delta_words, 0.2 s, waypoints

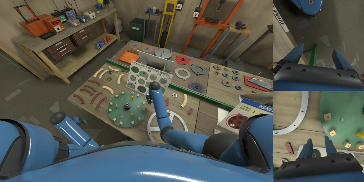R 129 747 388, 0 100 0, -99 0 17, 40. L -446 747 161, 0 100 0, -85 0 -52, 94. Base. Camera 848, 0 83 55, 100 0 0

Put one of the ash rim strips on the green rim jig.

R right 52 up 1 away 7 cw 3 tipright 1 L right 0 B500500500
